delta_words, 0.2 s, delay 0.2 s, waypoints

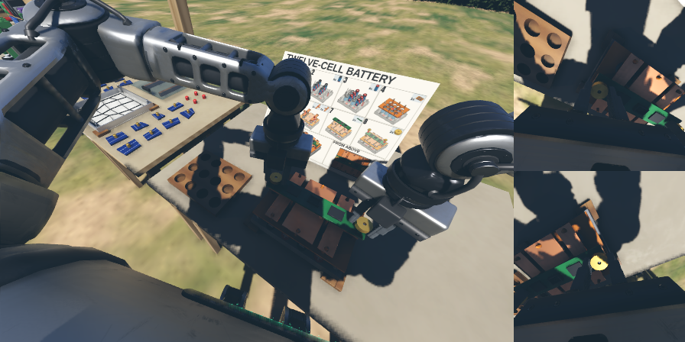R 209 321 133, 0 100 0, 65 0 -76, 29. L 46 321 247, 0 100 0, 96 0 -29, 29. Base. Head 16 50. Camera 446, 0 77 64, 100 0 0

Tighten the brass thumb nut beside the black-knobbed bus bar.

R up 1 cw 40 close 12 L away 1 cw 47 close 11 B500500500 E500499
